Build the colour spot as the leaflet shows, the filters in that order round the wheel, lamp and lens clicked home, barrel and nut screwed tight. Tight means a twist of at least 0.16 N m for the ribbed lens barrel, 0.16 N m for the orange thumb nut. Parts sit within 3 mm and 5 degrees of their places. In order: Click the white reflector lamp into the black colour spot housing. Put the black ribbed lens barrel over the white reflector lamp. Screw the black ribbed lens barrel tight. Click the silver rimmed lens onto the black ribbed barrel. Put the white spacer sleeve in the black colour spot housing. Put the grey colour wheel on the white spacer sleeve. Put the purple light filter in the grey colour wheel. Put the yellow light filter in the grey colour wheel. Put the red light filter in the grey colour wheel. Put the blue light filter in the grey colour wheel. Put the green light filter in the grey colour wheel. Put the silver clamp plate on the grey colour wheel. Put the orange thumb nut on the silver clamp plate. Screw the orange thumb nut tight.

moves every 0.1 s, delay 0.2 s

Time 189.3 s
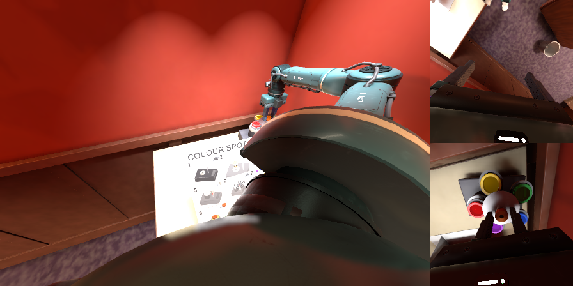C544 R568600399500600500590500544036e590531329 L399521260500600500436500423110e396494190 E450544

R500500500499447501500
R500500500499447500500
R500500500499447500500e501502500
R500500500498447501500
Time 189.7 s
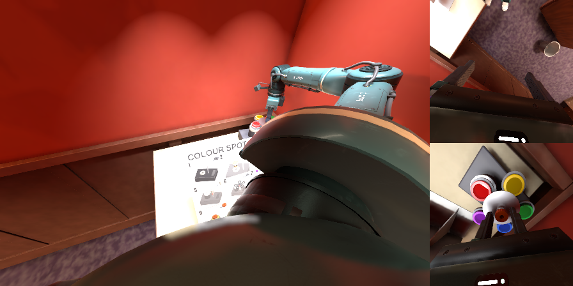C544 R568600399500600500539500592036e590530329 L399521260500600500436500423110e396494190 E450544

R500500500498447501500
R500500500499447500500
R500500500499446500500
R500500500498446500500
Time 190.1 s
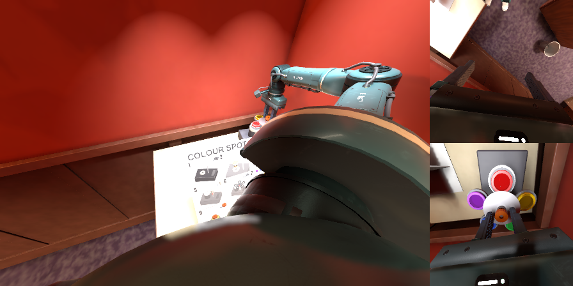C544 R568600399500600500451500587036e590531329 L399521260500600500436500423110e396494190 E450544

R500500500498447500500e501504500
R500500500499449501500
R500500500499465501500
R500500500500486500500
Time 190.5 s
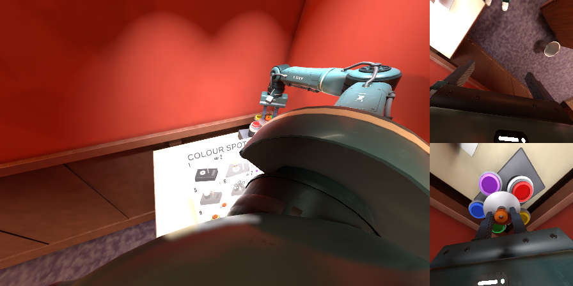C544 R568600399500600500403500524036e590531329 L399521260500600500436500423110e396494190 E450544

R500500500
R501500500500500500464
hold
hold
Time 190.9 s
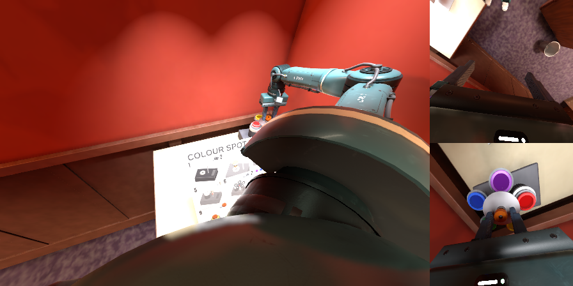C544 R568600399500600500400500492036e591531328 L399521260500600500436500423110e396493190 E450544

hold
R499500500500502500500
R499500500500519500500
R499500500501540499500
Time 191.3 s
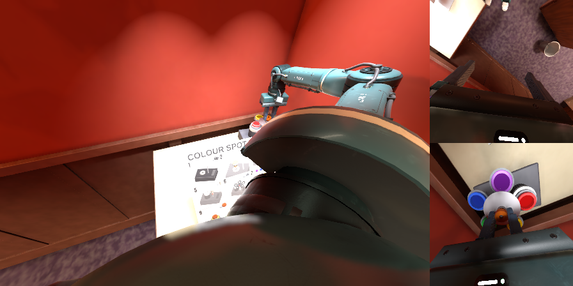C544 R568600399500600500400500492026e591531328 L399521260500600500436500423110e396493190 E450544

R500500500501550499500
R500500500501552499500
R500500500502553499500
R500500500502554499500
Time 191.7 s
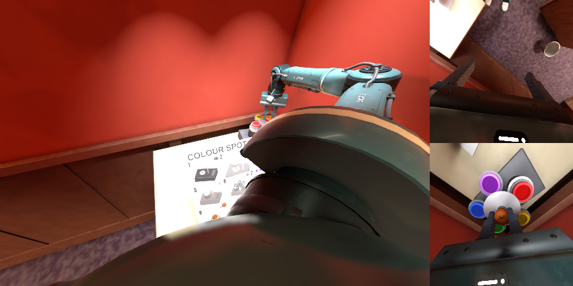C544 R568600399500600500409500541026e590531329 L399521260500600500436500423110e396493190 E450544

R500500500501554499500
R500500500501553500500
R500500500502553500500e502502499
R500500500502553499500
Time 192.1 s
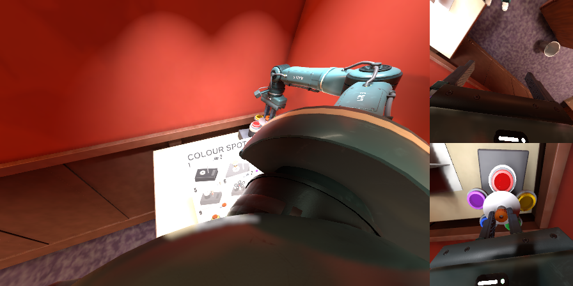C544 R568600399500600500468500595026e590530329 L399521260500600500436500423110e396494190 E450544

R500500500501553499500
R500500500502554499500
R500500499502554499500
R500500499502553500500
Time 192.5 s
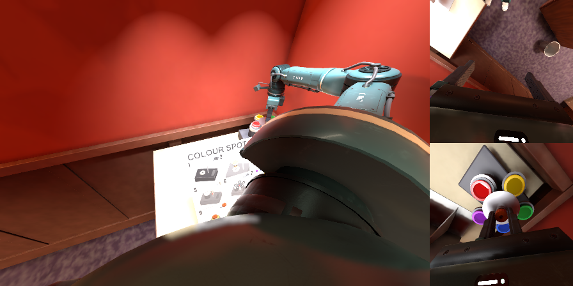C544 R568600399500600499546501589026e590531329 L399521260500600500436500423110e396493190 E450544

R500500499502553500500
R500500499501553499500
R500500499501553499500e501502500
R500500499501553499500
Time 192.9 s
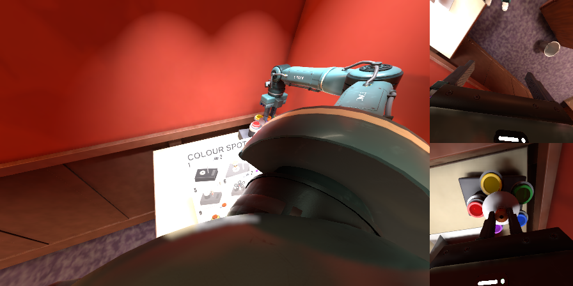C544 R568600399499600500596501527025e590530329 L399521260500600500436500423110e396493190 E450544

R499500499501553499500
R499500499501554499500
R499500499501554499500
R500500500501553499500
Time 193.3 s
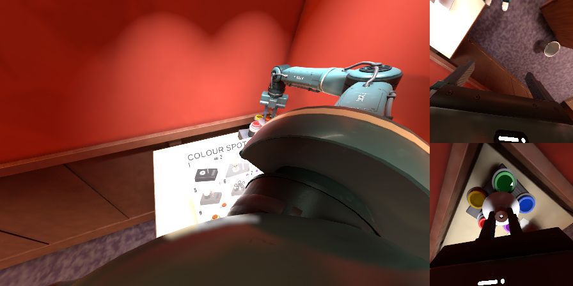C544 R568600399499600500586501449025e590530329 L399521260500600500436500423110e396494190 E450544

R500500500501553499500
R500500500501553499500e501504500
R500500500501553499500
R500500500501553499500
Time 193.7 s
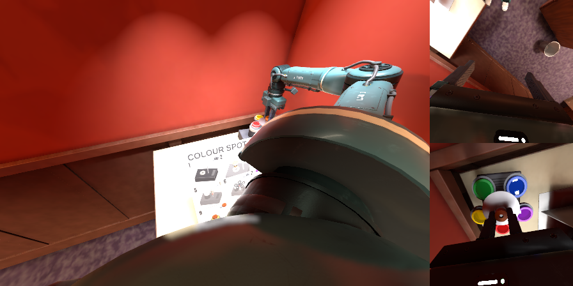C544 R568600399499600500532500405024e590530329 L399521260500600500436500423110e396494190 E450544

R500500499502554499500
R500500499502552499500
R500500499501535500500
R500500499501514500500
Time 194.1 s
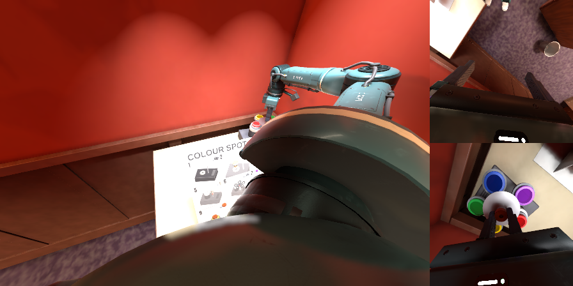C544 R568600399500600500444500417024e590531329 L399521260500600500436500423110e396493190 E450544

hold
hold
R500500500500500500500
hold
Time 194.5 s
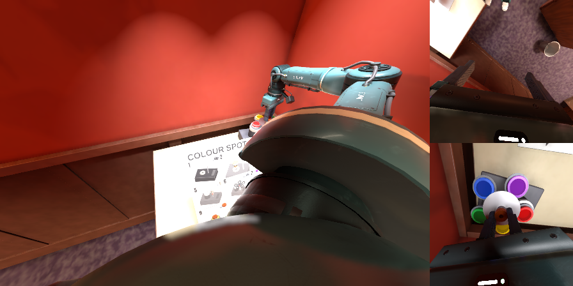C544 R568600399499600500421499439024e590530329 L399521260500600500436500423110e396493190 E450544

hold
hold
R500500500500500500515
R500500500500500500512
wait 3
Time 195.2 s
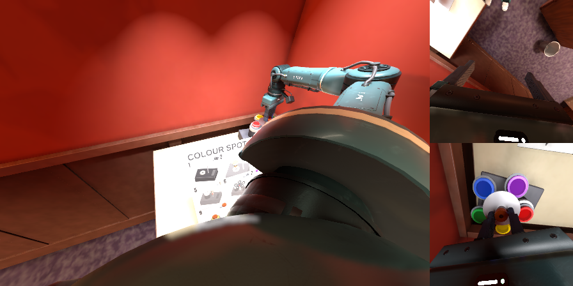C544 R568600399499600500421499439034e590530329 L399521260500600500436500423110e396493190 E450544

R500500500500486500500
R500500499500464500500
R500500499499452500500
R500499500499449500500
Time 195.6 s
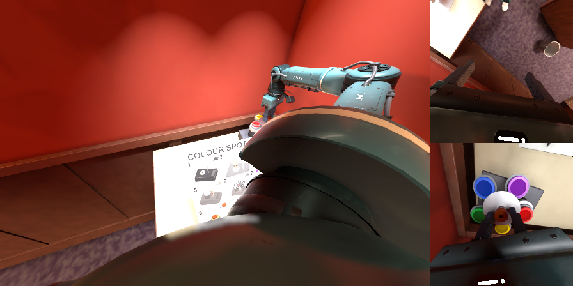C544 R568600399500600500426499432036e590530329 L399521260500600500436500423110e396493190 E450544

R500500501499449500500
R500500500499449500500
R500500500498449501500
R500500500498449501500
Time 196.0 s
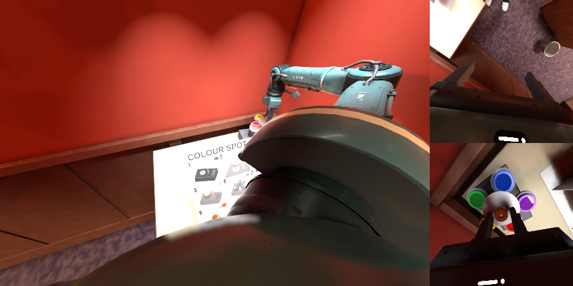C544 R568600399500600500493500400036e590530329 L399521260500600500436500423110e396493190 E450544

R500500500499448500500e501502500
R500500500499448500500
R500500500499449501500
R500500500499449501500
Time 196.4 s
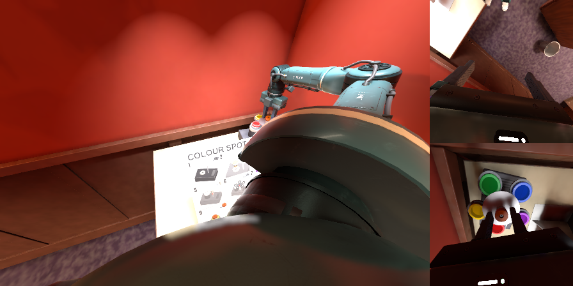C544 R568600399500600500565500424036e590530329 L399521260500600500436500423110e396493190 E450544

R500500500499449500500
R500500500499449500500
R500500500498449501500
R500500500498449501500e500503501
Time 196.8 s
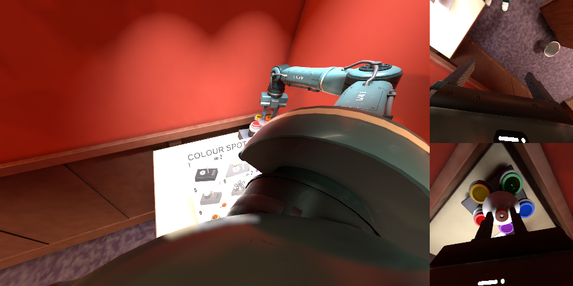C544 R568600399500600500600500492036e590530329 L399521260500600500436500423110e396494190 E450544

R500500500499448500500
R500500500499449500500
R500500500499463500500
R500500500500483501500
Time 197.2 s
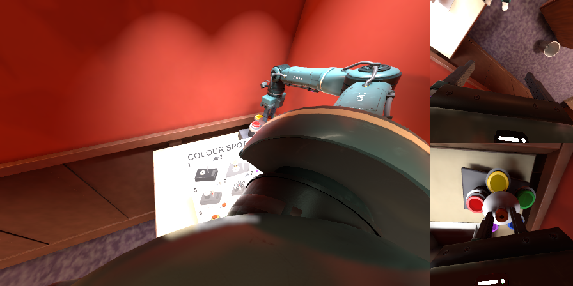C544 R568600399500600500576500565036e590530329 L399521260500600500436500423110e396494190 E450544

hold
R500500500500500500464
hold
hold
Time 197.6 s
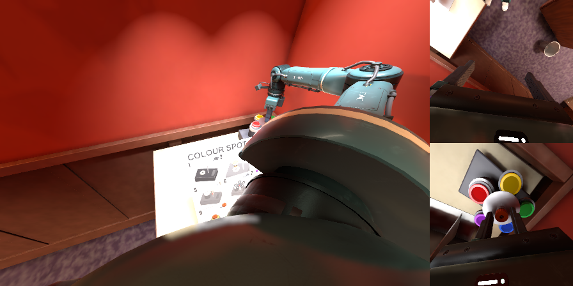C544 R568600399500600500550500587036e590530329 L399521260500600500436500423110e396494190 E450544

hold
hold
R500500500500513500500
R500500500500532500500
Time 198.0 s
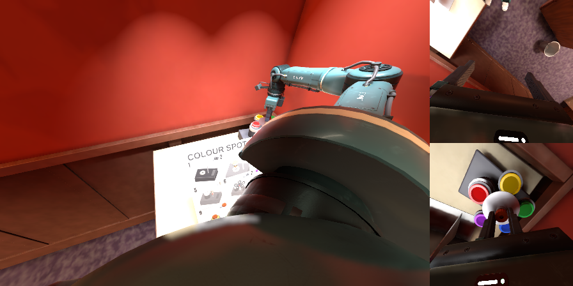C544 R568600399500600500550500587026e590530329 L399521260500600500436500423110e396493190 E450544

R500500500501543500500
R500500500501546499500
R499500500501546499500e501502499
R499500499502546499500
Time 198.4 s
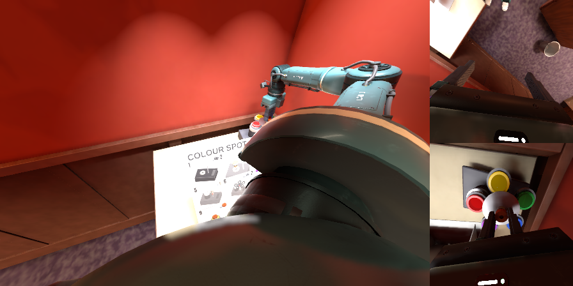C544 R568600399499600500585501553026e590530329 L399521260500600500436500423110e396493190 E450544

R499500499502546499500
R499500499501546499500
R499500499501546499500
R499500499501547499500
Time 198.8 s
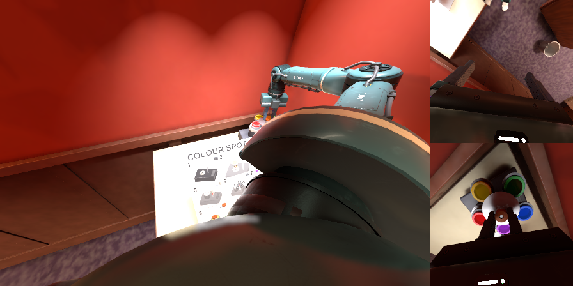C544 R568600399499600500599501485026e590530329 L399521260500600500436500423110e396494190 E450544

R499500499501547499500
R499500499500546499500
R498500500500534500500
R498500500500515500500e501505500
